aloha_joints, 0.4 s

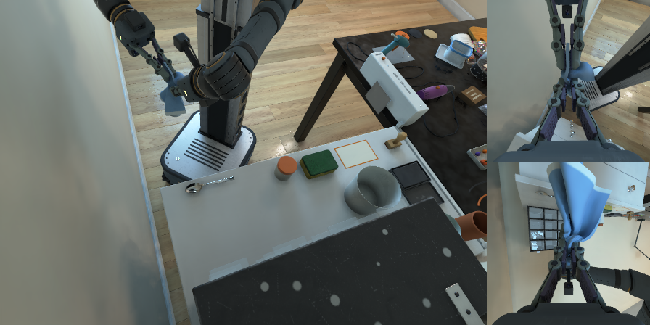R joints -42 -7 113 70 -68 -103, 264 9 985, 32 88 -34, -94 34 0, 5. L joints -18 -5 109 38 -106 75, 277 47 958, -24 -66 -71, -94 34 0, 6. Torso joints 912. Camera 655 334 1450, -48 -10 -87, -42 90 13
[-0.311, -0.088, 1.906, 0.663, -1.845, 1.314, 0.06, -0.732, -0.122, 1.979, 1.217, -1.192, -1.792, 0.05, 0.912]

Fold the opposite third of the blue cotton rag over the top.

[-0.309, -0.089, 1.905, 0.661, -1.849, 1.311, 0.07, -0.727, -0.122, 1.977, 1.216, -1.192, -1.787, 0.06, 0.912]
